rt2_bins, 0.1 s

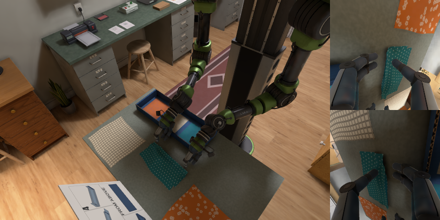R 531 -104 51, 47 -1 -88, -88 1 -47, 32, tips 0 -24 145, 12 25 147, -12 25 147. L 533 94 51, 48 0 -88, 88 -1 48, 31, tips 0 24 145, 12 -24 146, -12 -24 147. Base. Camera 866 350 950, -41 -49 -77, -71 70 -7

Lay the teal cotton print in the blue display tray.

0 124 128 137 128 133 127 193 128 128 128 128 128 128 128 128 128 124 128 137 128 132 128 194 128 128 128 128 129 128 128 128 128 128 128 128
